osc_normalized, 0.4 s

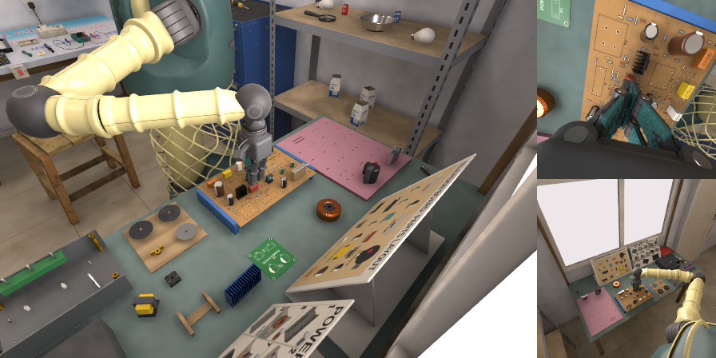R 463 -592 76, 0 0 -100, -84 54 0, 0. Base. Camera 644 -1177 629, -18 71 -68, 97 24 0

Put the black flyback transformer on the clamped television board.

[0.002, 0.002, -0.065, 0.000, 0.000, 0.000, 0.99, 0.000, 0.000, 0.000]
